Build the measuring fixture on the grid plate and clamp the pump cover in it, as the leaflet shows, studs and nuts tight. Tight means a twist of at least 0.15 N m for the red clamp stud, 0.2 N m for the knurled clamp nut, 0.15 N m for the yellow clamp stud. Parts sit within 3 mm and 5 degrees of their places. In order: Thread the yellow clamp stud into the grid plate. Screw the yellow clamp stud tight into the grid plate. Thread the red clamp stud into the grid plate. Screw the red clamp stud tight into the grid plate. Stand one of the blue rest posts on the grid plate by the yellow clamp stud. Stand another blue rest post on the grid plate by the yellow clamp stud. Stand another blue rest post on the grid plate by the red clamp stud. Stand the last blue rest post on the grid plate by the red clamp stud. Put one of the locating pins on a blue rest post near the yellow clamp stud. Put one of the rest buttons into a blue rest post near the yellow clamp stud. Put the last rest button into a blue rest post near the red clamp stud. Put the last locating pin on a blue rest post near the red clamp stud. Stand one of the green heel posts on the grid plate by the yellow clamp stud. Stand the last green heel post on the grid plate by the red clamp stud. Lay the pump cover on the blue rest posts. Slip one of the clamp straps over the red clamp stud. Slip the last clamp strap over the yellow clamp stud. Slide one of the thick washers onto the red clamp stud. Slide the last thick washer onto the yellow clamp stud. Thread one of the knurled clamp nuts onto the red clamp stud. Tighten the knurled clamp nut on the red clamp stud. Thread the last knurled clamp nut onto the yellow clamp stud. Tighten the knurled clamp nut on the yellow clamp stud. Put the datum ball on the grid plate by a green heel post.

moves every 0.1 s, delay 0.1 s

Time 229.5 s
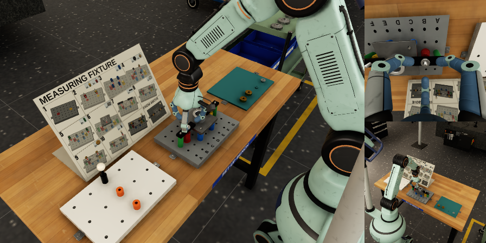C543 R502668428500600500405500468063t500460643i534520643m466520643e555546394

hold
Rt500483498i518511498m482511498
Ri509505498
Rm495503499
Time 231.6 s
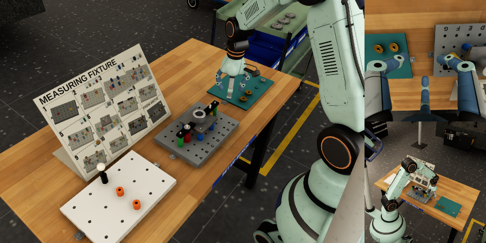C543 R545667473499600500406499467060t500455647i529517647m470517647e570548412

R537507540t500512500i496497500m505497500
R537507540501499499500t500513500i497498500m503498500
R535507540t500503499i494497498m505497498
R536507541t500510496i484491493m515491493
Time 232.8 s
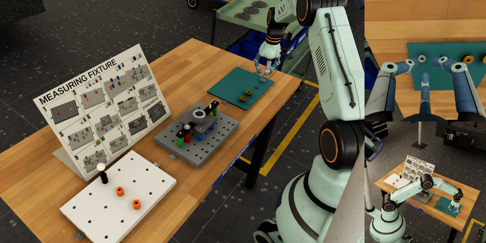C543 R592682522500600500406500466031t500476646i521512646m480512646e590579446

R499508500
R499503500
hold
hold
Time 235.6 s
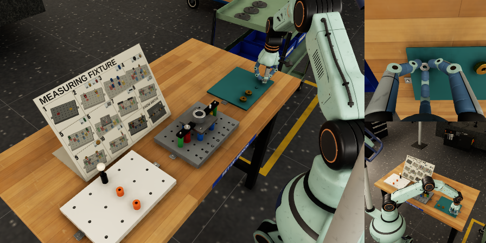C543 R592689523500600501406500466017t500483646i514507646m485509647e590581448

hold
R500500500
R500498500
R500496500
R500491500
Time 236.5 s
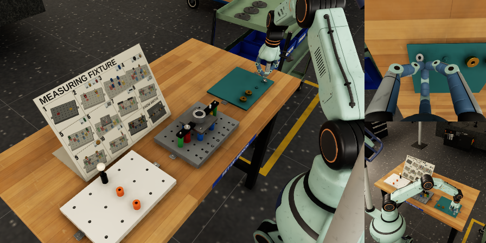C543 R591684522500600501406501466000t500490644i507503643m494503643e590578446

Rt500503499i495498498m505498498
Ri495498498
Rt500503499
R500500500t500500502i501501503m499501503
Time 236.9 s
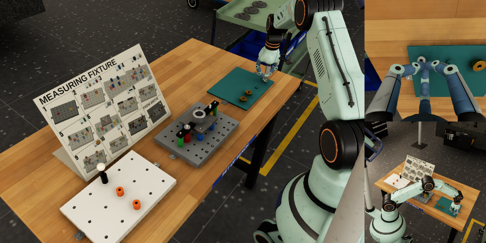C543 R592686522500600501406500466000t500491644i506503644m494503644e590580447

Rt500500503
Rt500501502i499500502m501500502
Rt500503501i497499501m503499501
Rt500495503i504502503m496503503
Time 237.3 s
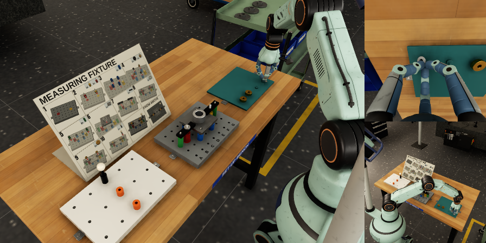C543 R592686523500600501406500466001t500491647i507504647m493504647e590580447

Rt500474507i520512507m480512507
Rt500446505i546527505m453527505
Rt500439498i552530500m448530500
Rt500460496i540523496m460523496
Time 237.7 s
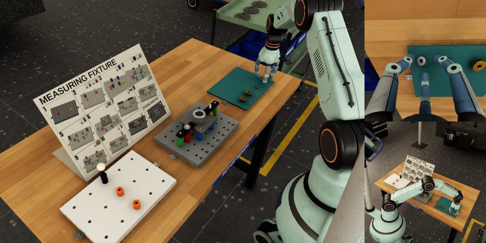C543 R592686523500600501406500466091t500442654i544526655m455526655e590580447

Rt500477494i525515493m475515493
Rt500488495i514508494m486508494
hold
Rt500501498i501500498m500500498
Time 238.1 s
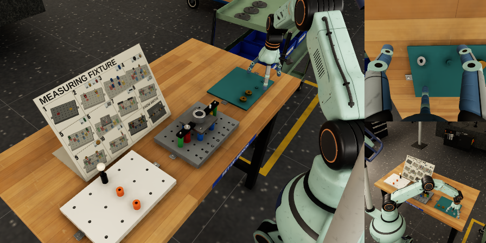C543 R592686523500600501406500466142t500418647i570540647m430540647e590580447

R501500500500501500500t500516500i491495499m509495499
R501500500499503500500t500517500i490494500m510494500
R502500501499505500500i491495500m510495500
R502501501500506500500t500505500i491494500m510494500
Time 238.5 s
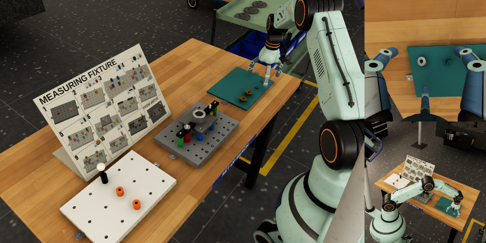C543 R592686523500600500405500469122t500433647i561535647m439535647e590580447

R503501501500508500500t500503500i491494500m510494500
R503500501500509500500t500503500i491495500m509494500
R503501501500509500500t500505500i490495500m510494500
R503501501500508500500t500507500i490495500m510494500
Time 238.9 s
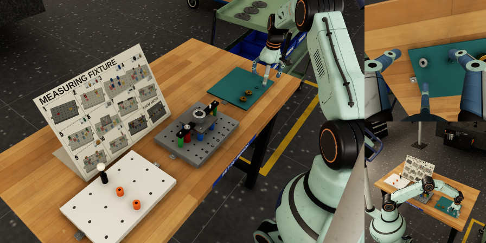C543 R593686523500600500402500480102t500438647i551529647m450528647e591581447

R503502501500507500500t500508500i490494500m510495500
R502502501500505500500t500508500i490494497m510494495
R501503500t500508500i490494493m510494491
R500505500t500508500i490494489m512493487
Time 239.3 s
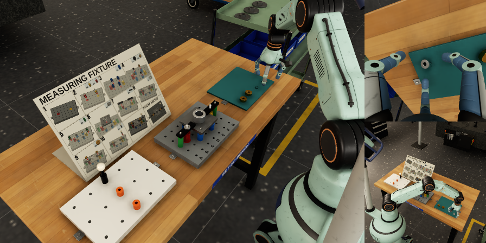C543 R594687523500600500401500489077t500447647i538522645m463521644e591582448

R500507500t500511496i489494489m510494490
R500508500t500512492i490494492m508495494
R500509500t500512489i497498496m503499498
R500508500t500512490i498499499m503499500
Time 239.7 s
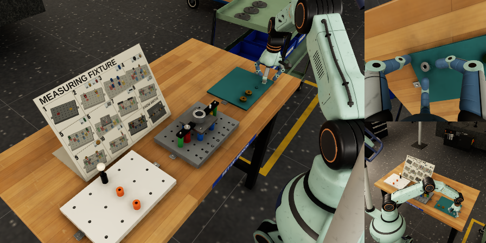C543 R594690523500600500401500489048t500461641i525515633m475514633e591583449

R500506500t500510494i498499500m502499500
R500504500t500505500i497498499m502498499
R500502500t500500502i490494495m509495495
R500501500t500495501i499500500m501500500
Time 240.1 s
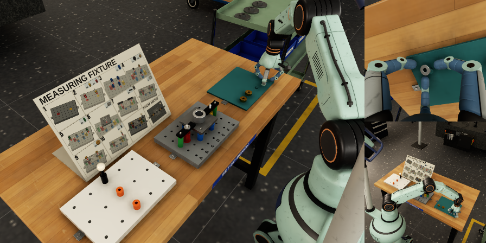C543 R594693523500600500401500489036t500471635i522512632m479512632e591585449

Rt500500497i501501501m498501501
Rt500504497
Rt500502498i498499501m502499501
Rt500507499i496498500
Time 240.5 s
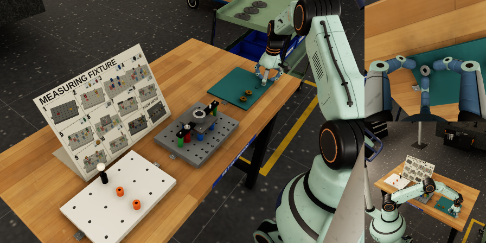C543 R594693523500600500401500489037t500472633i522513632m478513632e591585449

R499500500t500506500i496497500m504498500
Ri497498500m503498500
Rt500504500
Rt500500499i498499499m502499499
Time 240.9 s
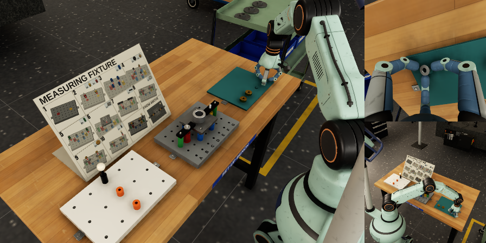C543 R594693523500600500401500489026t500478633i518510633m482510633e591585449

R501500501t500501500i499500500m501500500
R502500501t500500499i498499499m502499499
Rt500501500i501500500m500500501
R503501500
R504501500t500501501
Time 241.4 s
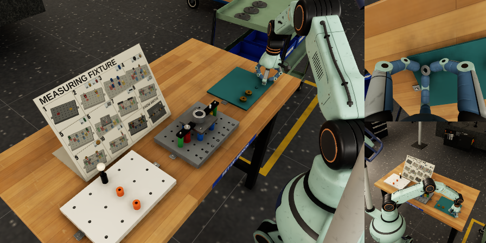C543 R595693524500600500401500489023t500479632i517510632m483510632e592585450

R504501500
R503501501
R503501501
R503501500
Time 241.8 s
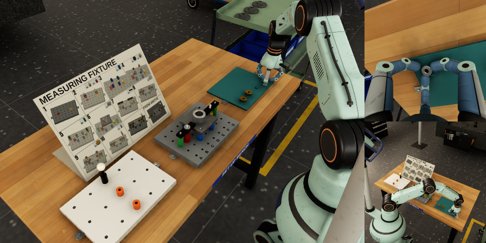C543 R596693524500600500401500489024t500480633i518510632m483510633e592585450

R503500500
R503500501
hold
hold
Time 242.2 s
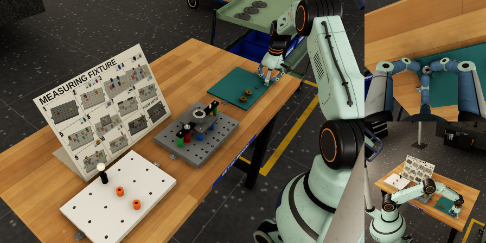C543 R598694524500600500401500489024t500480633i518510632m483510633e593586450

R500500500
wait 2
R498500499
R497500499
R497500499
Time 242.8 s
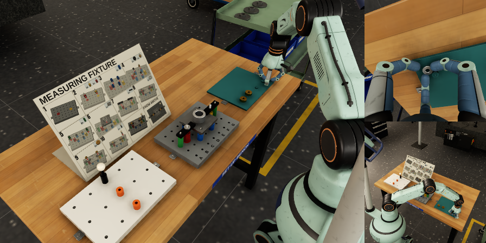C543 R597694524500600500401500489024t500480633i518510632m483510633e593585450

R498501499
R499502499
hold
R500502500
Rm499500500
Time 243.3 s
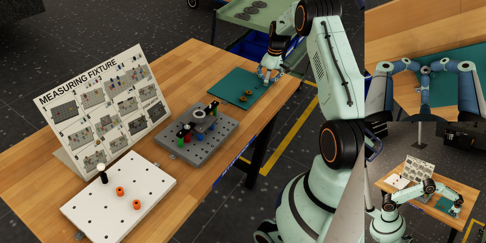C543 R597694524500600500401500489023t500480633i518510632m483510633e592585450

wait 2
Rt500505500i496498500m504498500
hold
Rm504498500
Rt500499500i499500500m501500500
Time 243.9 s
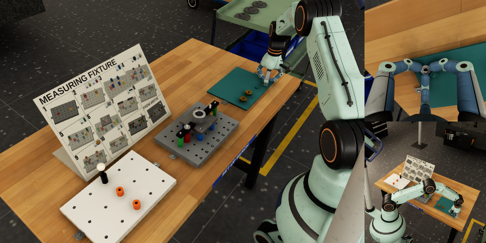C543 R597694524500600500401500489017t500484632i515508632m486508632e592585450

Rt500501499i497499498m503498498
Rt500502498i496498497m504498497
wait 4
R500494499
R499486498
R493475493m503498498
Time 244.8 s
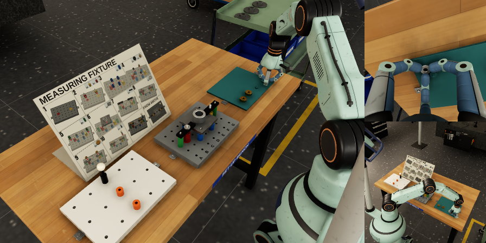C543 R597693523500600500401500489016t500484632i514508631m486508631e592585449

R485466486t500503499i496498498m504497498
R475467477500499500500t500503498i495497497m505497497
R467474469500498500500t500504498i494496497m506496497
R463481464500496500500
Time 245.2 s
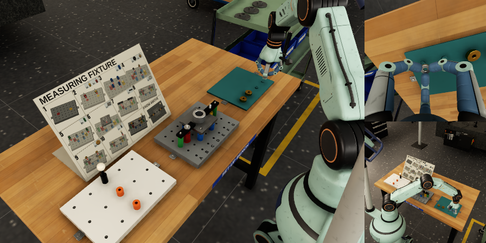C543 R588680516500600501401500488016t500484632i514508631m486508632e587569440

R462485463499496500500
R461487462499495500500t500505497
R461489462499495500500
R461490462499494500500
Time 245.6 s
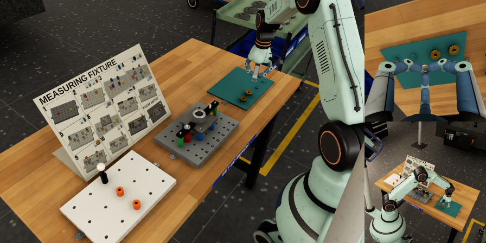C543 R572673500500600501402500482015t500484632i514508632m486508632e579558428

R461490463499494500500
R461490463499494501500
R462490463499495501500
R461489462499495500500
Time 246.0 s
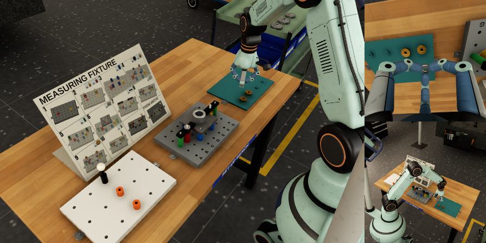C543 R554669484500600501404500473015t500484632i514508632m486508632e572551417

R462490463500495500500
R461490462500495500500
R462491463499496501500
R462495464
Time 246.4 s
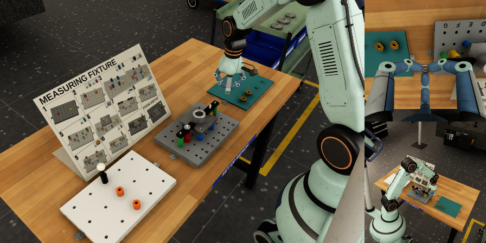C543 R537664468501600501406501466015t500484632i514508632m486508632e568546407

R466502466499499500500
R477512478
R488519488
R495516496
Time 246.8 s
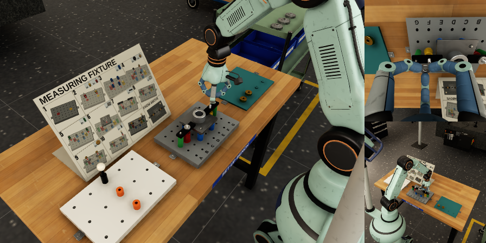C543 R525666456501600501406501465015t500484632i514508632m486508632e564546403

R499508500
hold
hold
R500500500
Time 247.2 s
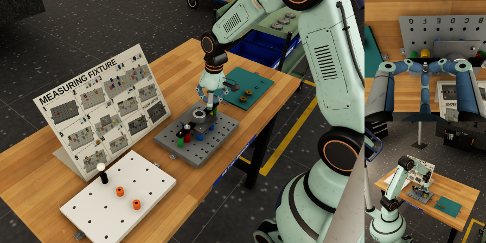C543 R524670455500600500406500465015t500484632i514508632m486508632e562547405

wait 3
R500501501
R500502501
R500504501
R500505500
R501505500i495496497m506496495
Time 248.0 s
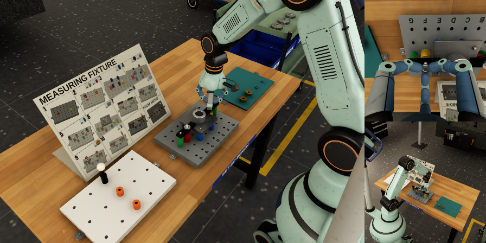C543 R524671456500600500406500465015t500484632i514508632m486508632e561548406

R500505500
R500506500
R500506500
R500505500
